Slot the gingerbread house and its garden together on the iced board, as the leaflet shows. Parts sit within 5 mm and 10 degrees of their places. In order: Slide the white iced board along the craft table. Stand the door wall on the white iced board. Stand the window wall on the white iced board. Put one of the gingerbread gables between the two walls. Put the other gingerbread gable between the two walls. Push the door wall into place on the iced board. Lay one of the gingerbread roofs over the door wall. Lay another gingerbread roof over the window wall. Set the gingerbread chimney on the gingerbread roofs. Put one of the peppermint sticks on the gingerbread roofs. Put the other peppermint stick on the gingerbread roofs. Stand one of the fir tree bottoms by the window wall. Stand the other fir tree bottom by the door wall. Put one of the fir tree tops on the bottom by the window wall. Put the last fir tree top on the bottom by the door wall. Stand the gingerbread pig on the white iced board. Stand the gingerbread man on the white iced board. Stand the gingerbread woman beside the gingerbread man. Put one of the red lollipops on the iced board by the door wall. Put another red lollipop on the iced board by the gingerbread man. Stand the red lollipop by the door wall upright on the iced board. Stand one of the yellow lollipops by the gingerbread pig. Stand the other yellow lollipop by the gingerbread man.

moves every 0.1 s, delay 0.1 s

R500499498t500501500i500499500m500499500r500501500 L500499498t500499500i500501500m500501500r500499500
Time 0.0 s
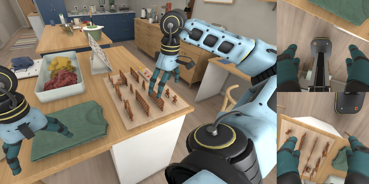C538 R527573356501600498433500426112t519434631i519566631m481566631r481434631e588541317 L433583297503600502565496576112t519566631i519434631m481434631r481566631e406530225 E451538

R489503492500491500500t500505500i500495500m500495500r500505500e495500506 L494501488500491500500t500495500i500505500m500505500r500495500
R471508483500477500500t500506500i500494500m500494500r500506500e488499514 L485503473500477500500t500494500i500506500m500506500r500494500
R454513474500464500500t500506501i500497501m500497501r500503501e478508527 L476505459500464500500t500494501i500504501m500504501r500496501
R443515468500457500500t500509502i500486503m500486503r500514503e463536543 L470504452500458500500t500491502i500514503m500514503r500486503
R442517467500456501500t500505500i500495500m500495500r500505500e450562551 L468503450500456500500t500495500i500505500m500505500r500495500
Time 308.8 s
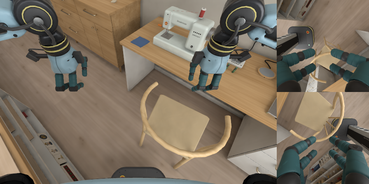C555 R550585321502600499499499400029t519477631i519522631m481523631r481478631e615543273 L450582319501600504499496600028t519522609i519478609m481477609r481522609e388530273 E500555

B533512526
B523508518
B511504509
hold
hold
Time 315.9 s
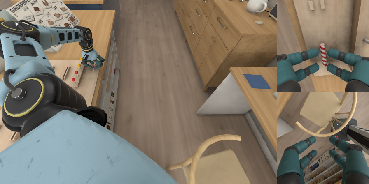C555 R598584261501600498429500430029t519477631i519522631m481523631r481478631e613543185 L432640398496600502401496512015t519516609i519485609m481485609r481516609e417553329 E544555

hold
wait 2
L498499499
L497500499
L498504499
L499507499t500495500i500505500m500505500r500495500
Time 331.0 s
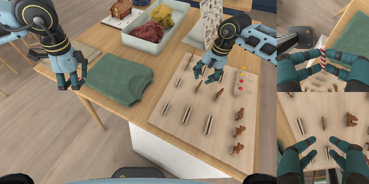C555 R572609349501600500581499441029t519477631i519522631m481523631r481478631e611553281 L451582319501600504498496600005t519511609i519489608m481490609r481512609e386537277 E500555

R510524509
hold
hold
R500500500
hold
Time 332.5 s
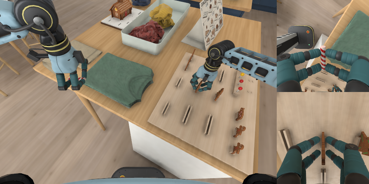C555 R576633353502600502586500449010t519487631i519513630m481514630r481487631e608560283 L451582319501600503498497600005t519511609i519489608m481490609r481512609e386537277 E500555

Rt500505500i500496500m500496500r500504500
Rt500506500i500496500m500496500r500505500
Rt500506499i500496500m500496500r500506499
Rt500503499i500498499m500498499r500503499
Rt500507496i500489495m500490495r500510495
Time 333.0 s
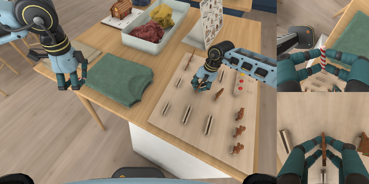C555 R576633354502600502586500449003t519492632i519511632m481511631r481491632e608560283 L451582319502600503498497600005t519511609i519489608m481490609r481512609e387537277 E500555

Rt500512493i500480490m500481490r500518490
R500498499t500515492i500477487m500478488r500521488
R500489499i500478488m500479489
R500477499t500514493
R500465498
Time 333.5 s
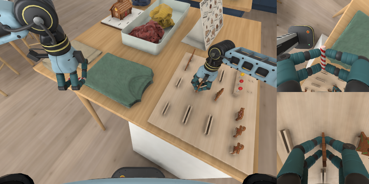C555 R576632353502600502586500449000t519493631i519509631m481509630r481493630e608560283 L451582319501600503498497600005t519511609i519489608m481490609r481512609e386537277 E500555

R498456496500502500500
R490452487500511500500
R480450476500521500500
R472452467500530500500
R467454461499534500500
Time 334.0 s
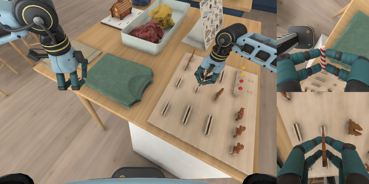C555 R572613349502600503578500437000t519493631i519509631m481509630r481493630e611554280 L451582319501600503498497600005t519511609i519489608m481490609r481512609e386537277 E500555

R465457459499536500500
R464458459499537500500e502485497 Li500503499m500504497e501499501
R464458459499537500500
R465458459498537501500
R464459458498537501500
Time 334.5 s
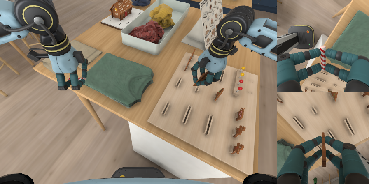C555 R559595334503600502536501407000t519493631i519509631m481509630r481493630e614548277 L451582319501600503498497600006t519511609i519489609m481490609r481512609e387537277 E500555

R465462459498535501500
R474473470499525500500
R486486483
hold
hold
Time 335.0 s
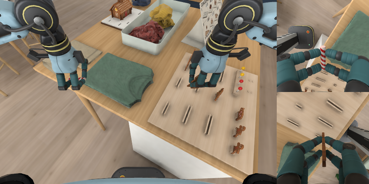C555 R549584322504600500499501400000t519493631i519509631m481509630r481493630e613544279 L451582319502600503498497600006t519511609i519489609m481490609r481512609e387537277 E500555

hold
hold
hold
hold
B500502499
B501506496
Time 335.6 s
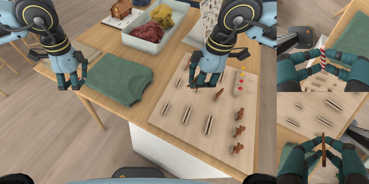C555 R549584322503600500499500400000t519493631i519509631m481509630r481493630e612544279 L451582319501600503498497600006t519511609i519489609m481490609r481512609e387537277 E500555

B502511493
R498499499 B502516491
B503520488
Li500504498 B504524485
B505529483
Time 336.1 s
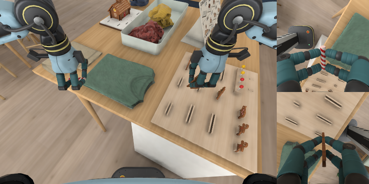C555 R549584322503600500499500400000t519493631i519509631m481509630r481493630e613544280 L451582319501600503498497600006t519511609i519489609m481490609r481512609e387537276 E500555

B505533481
B506537478
B507541475
B508544473
B508548471
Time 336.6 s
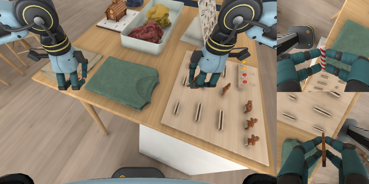C555 R549584322503600500499500400000t519493631i519509631m481509630r481493630e614544280 L451582320501600504498497600005t519511609i519489609m481490609r481512609e388537276 E500555

B508551469
B509554467
B510557466
B511560464
B511563462
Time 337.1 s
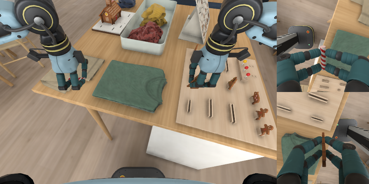C555 R549584322503600500499500400000t519493631i519509631m481509630r481493630e614544281 L451582320501600504498497600005t519511609i519489609m481490609r481512609e389537276 E500555

B512565461
B512567460
B512568459
Rt500513494i500478488 B513570458
B513571457
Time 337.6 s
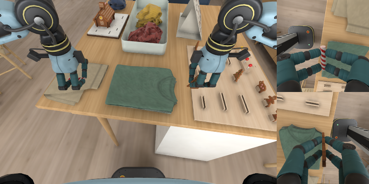C555 R549584322503600500499500400000t519493631i519509631m481509630r481493630e615544281 L451582320501600503498497600005t519511609i519489609m481490609r481512609e389537275 E500555

B513571456
B513572456
B514573457
B514573457
B513572456
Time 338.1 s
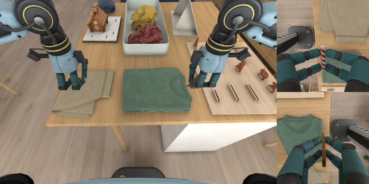C555 R549584322503600500499500400000t519493631i519509631m481509630r481493630e615544281 L451582320501600504498497600005t519511609i519489609m481490609r481512609e390537275 E500555

B513571456
B513570457
B513569458
B512568459
Li500504497 B512567460
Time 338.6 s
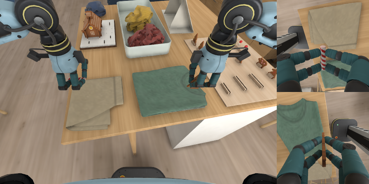C555 R549584322503600500499500400000t519493631i519509631m481509630r481493630e615544281 L451582320502600503498497600005t519511609i519489609m481490609r481512609e390537275 E500555

B511565462
B511562463
B511559464
B510557465
B509554467
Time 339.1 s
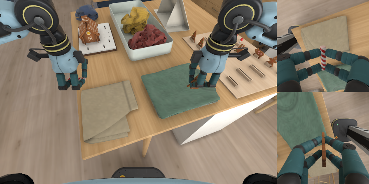C555 R549583322503600500499500400000t519493631i519509631m481509630r481493630e615544280 L451582320502600503498497600005t519511609i519490609m481490609r481512609e389537275 E500555

B509551469
B508547472
B507544474
B507540476
B506536478
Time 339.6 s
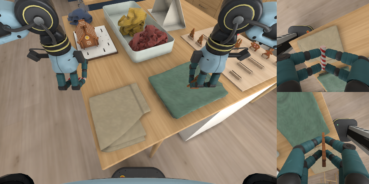C555 R549583322503600500499500400000t519493631i519509631m481509630r481493630e614544280 L451582319502600503498497600005t519511609i519490609m481490609r481512609e389537276 E500555

B505532481
B504528483
Ri500477487r500519490 B504524485
B503519488
B502515491
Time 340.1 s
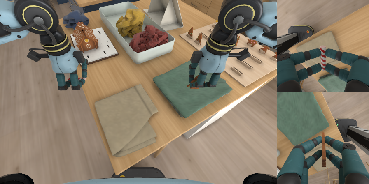C555 R549583322503600500499500400000t519493631i519509631m481509630r481493630e614544279 L451582319502600503498497600005t519511609i519490609m481490609r481512609e388537276 E500555

B502510494
B501506497
hold
B500504498
B501508495
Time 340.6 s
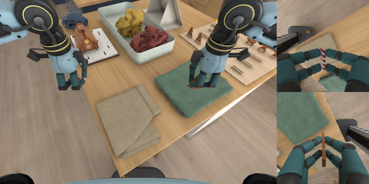C555 R549584322503600500499500400000t519493631i519509631m481509630r481493630e613544279 L451582319502600503498497600005t519511609i519490609m481490609r481512609e387537277 E500555

B502513492
B503517489
B504522486
B504527484
B505531481
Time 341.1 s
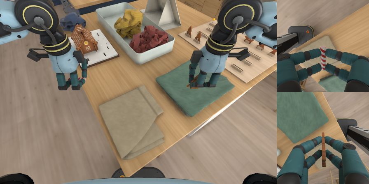C555 R549584322503600500499500400000t519493631i519509631m481509630r481493630e613544280 L451582319501600503498497600005t519511609i519490609m481490609r481512609e387537276 E500555

B506535478
B506539476
B507543474
B508546472
B509550469
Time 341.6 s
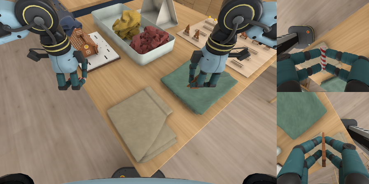C555 R549584322503600500499500400000t519493631i519509631m481509630r481493630e614544280 L451582320501600504498497600005t519511609i519490609m481490609r481512609e388537276 E500555

B509553467
B510556465
B510559464
B511562462
B511564461
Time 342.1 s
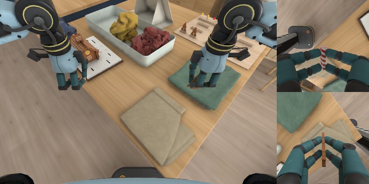C555 R549584322503600500499500400000t519493631i519509631m481509630r481493630e615544280 L451582320501600503498497600005t519511609i519490609m481490609r481512609e389537275 E500555

B512566460
B512568458
B513569457
B513570457
B513571456
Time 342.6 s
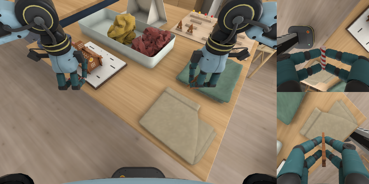C555 R549584322503600500499500400000t519493631i519509631m481509630r481493630e615544281 L451582320501600503498497600005t519511609i519490609m481490609r481512609e390537275 E500555

B513572455
B513572455
B513572456
B513572456
B513572456
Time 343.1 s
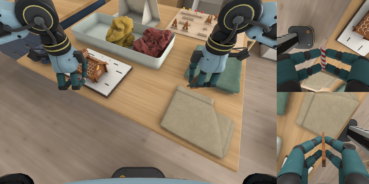C555 R549584322503600500499500400000t519493631i519509631m481509630r481493630e615544281 L451582320501600503498497600005t519511609i519490609m481490609r481512609e390537275 E500555

B513571457
B513569458
B513568458
B512566459
B511564460
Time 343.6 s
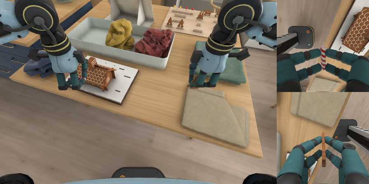C555 R549584322503600500499500400000t519493631i519509631m481509630r481493630e615544281 L451582320502600503498497600005t519511609i519490609m481490609r481512609e390537275 E500555

B511561462
B510559464
B510557466
B509554467
B509550469
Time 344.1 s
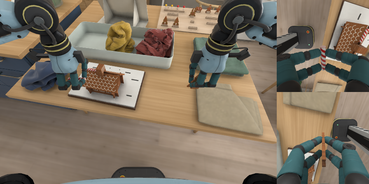C555 R549583322503600500499500400000t519493631i519509631m481509630r481493630e615544280 L451582320502600503498497600005t519511609i519490609m481490609r481512609e389537276 E500555

B508546471
B507543473
B506539476
Rt500512494i500477486m500479488 B506535479
B505531481
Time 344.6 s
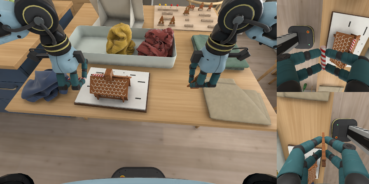C555 R549583322503600500499500400000t519493631i519509631m481509630r481493630e614544280 L451582319502600503498497600005t519511609i519490609m481490609r481512609e388537276 E500555

B504527483
B504522486
B503518489
B502513492
B501509495
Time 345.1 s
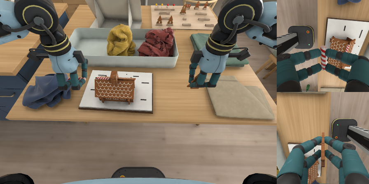C555 R549584322503600500499500400000t519493631i519509630m481509630r481493631e613544279 L451582319502600503498497600005t519511609i519490609m481490609r481512609e388537277 E500555

hold
hold
hold
hold
hold
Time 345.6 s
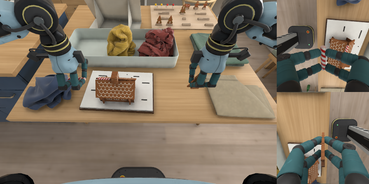C555 R549584322503600500499500400000t519493631i519509630m481509630r481493631e612544279 L451582319501600503498497600005t519511609i519490609m481490609r481512609e386537277 E500555

hold
L516508510500501500500
L534517521500502500500
L548523530500503500500
L552525533
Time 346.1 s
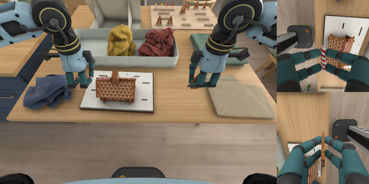C555 R549583322503600500499500400000t519493631i519509630m481509630r481493631e613544280 L457586324501600503499497600005t519511609i519490609m481490609r481512609e391537282 E500555

L553525532501503500500
L553525530
L551526529502503500500
L547528529502503499500
L537532524
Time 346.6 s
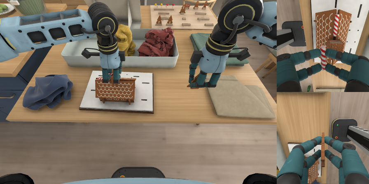C555 R549584322503600500499500400000t519493631i519509630m481509630r481493631e612544279 L479596337501600502503498600005t519511609i519490609m481490609r481512609e411539298 E500555

L526533517
L514524509
hold
L501504500
hold
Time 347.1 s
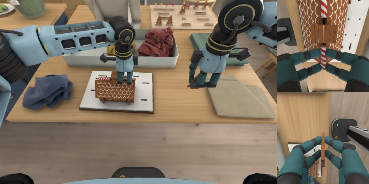C555 R549584321503600500499500400000t519493631i519509630m481509630r481493631e612543279 L488606343501600503504497600005t519511609i519490609m481490609r481512609e422545303 E500555

hold
hold
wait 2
L498499499
L497500499
hold
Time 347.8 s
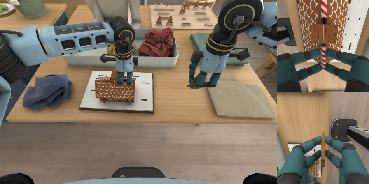C555 R549584321503600500499500400000t519493631i519509630m481509630r481493631e612544279 L488607343502600504504496600005t519511609i519490609m481490609r481512609e422545303 E500555

hold
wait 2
L501503499
L501507499
L501510499
L500510499t500498499i500503498m500503498r500497498
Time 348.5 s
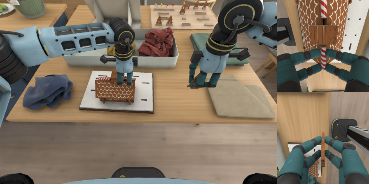C555 R549584322503600500499500400000t519493631i519509630m481509630r481493631e612544279 L488608343502600503504496600005t519511609i519490609m481490609r481512609e422546303 E500555

L500508499t500499500i500501500m500501500r500499500
L499505499t500501500i500499500m500499500r500501500
Lt500503500i500497500m500497500r500503500
hold
L499500499
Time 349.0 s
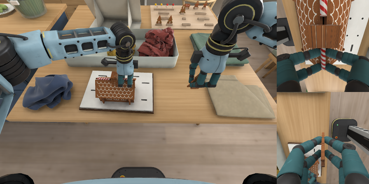C555 R549584321503600500499500400000t519493631i519509630m481509630r481493631e612544279 L488611343501600503504496600008t519513609i519488609m481489609r481513609e423547303 E500555

R497502500501500500500 Lt500502500i500498500m500497500
R484514504504500502500 Li500498500m500497500
R470528508508501505500 L499498499t500503500i500496500m500495500r500503500
R459538511511501506500 L499489499t500503500e501493500
R454541512513501507500 L498477498500499500500e500485499
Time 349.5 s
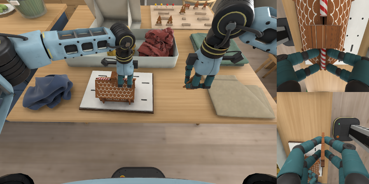C555 R545587323501600503499503400000t519492631i519509630m481509630r481493631e611545281 L488611344501600504504496600014t519516609i519485609m481485609r481515609e422547303 E500555

R453542511514501508500i500478488m500480489r500520489 L495464495e495481497
R453543511514501508500 L489457491t500502500i500498500m500498500r500502500
R453543510514501508500 L475459483500499500500
R453543511514501508500 L461466475500498500500t500502500i500497500m500498500r500502500
R454543512514501508500 L451473468i500498500
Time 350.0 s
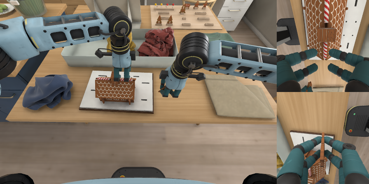C555 R526605329492597521496521402000t519492631i519508630m481509630r481493631e603552288 L484598341502600504503496600021t519519609i519482609m481481609r481519609e418540301 E500555

R456543512513500508500 L446476465499498501500t500502500i500498500m500498500r500502500
R464542510 L446478463499498501500m500498500r500502500
R473539506505500503500e477520510 L448478463499497501500t500502500i500498500m500497500r500503500
R484526503 L448477463i500498500m500498500r500502500
L450478464498498501500
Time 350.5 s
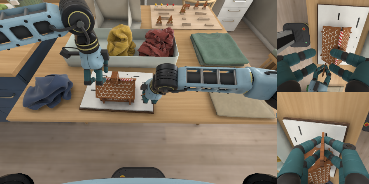C555 R510623334485592535493534406000t519492631i519508630m481509630r481493631e593563295 L464587328502600505500495600026t519522609i519479609m481479609r481521609e397537288 E500555

R498504499 L464484473
L481492484498499501500
hold
hold
hold
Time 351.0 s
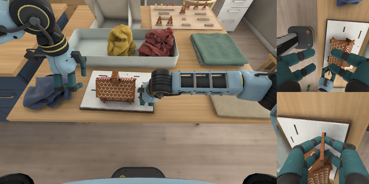C555 R508626335484592536492535407000t519492631i519508630m481509630r481493631e591564296 L450581318502600504498496600028t519522609i519477609m481478609r481522609e386537276 E500555

hold
hold
hold
R501500500 L501499499
R502500500
